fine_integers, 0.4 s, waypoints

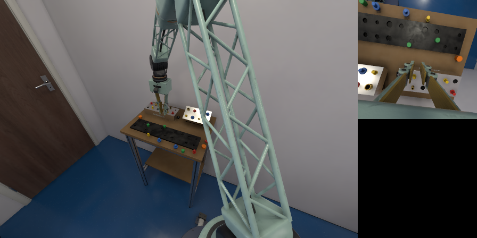R 814 12 976, 1 0 -100, 70 71 0, 22. Base. Head -21 39. Camera 60 179 1523, 72 -28 -63, -36 -93 0
81381,1190,97582,11884,29016,3,2243,0,0,0,-3671,6823

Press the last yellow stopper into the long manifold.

71537,13047,96085,12028,29005,-52,2242,1,-4,0,-3654,6828
